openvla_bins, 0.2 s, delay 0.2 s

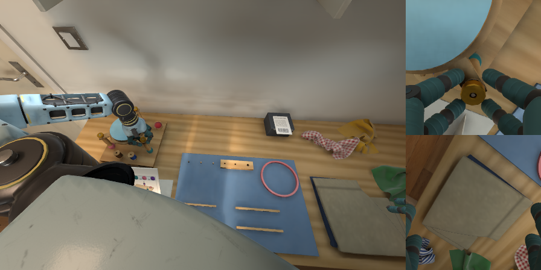R 542 230 370, 0 53 84, -52 -72 46, 112, tips 19 -66 131, 19 66 131, -19 66 131, -19 -66 131. L -264 20 676, 1 54 84, 92 -32 20, 17, tips 19 16 131, 19 -17 131, -19 -16 131, -19 17 131. Base. Head 29 57. Camera 719, 0 -54 -84

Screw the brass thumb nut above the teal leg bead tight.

128 128 128 128 128 128 255 128 128 128 128 128 128 128 128 128 128 128 128 128 128 128 128 128 128 10 128 126 128 128 129 128 128 129 128 128 126 128 128 128 128 128 128
